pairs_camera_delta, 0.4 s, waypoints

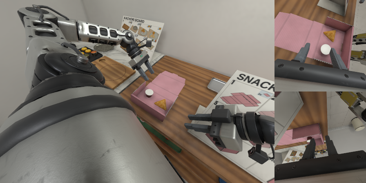R 192 108 329, -53 18 83, -60 60 -52, 30. L 66 -91 505, 57 75 33, -53 64 -56, 59. Base. Head 56 49. Camera 1287, 0 -65 -76

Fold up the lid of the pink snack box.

R: position x=+3 y=+3 z=-2 rotation rx=+0.0 ry=+0.6 rz=+0.7 | L: position x=+21 y=+3 z=-3 rotation rx=+0.0 ry=+1.3 rz=+1.6 | base forward=+0 left=+0 turn_left=+1.7
